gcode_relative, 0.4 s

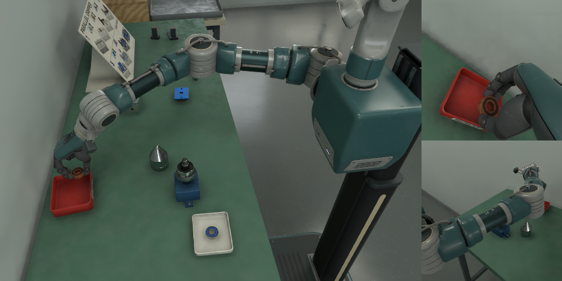R 762 -56 110, -1 0 -100, 100 0 -1, 26, tips 16 26 124, 25 66 125, 7 68 125, -10 42 56, -22 42 51. Base. Camera 474 609 821, -9 -72 -69, -99 13 -1

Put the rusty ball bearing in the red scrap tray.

G91 G1 X25.8 Y-3.2 Z-51.1 A0.0 B0.0 C0.0 S10.8
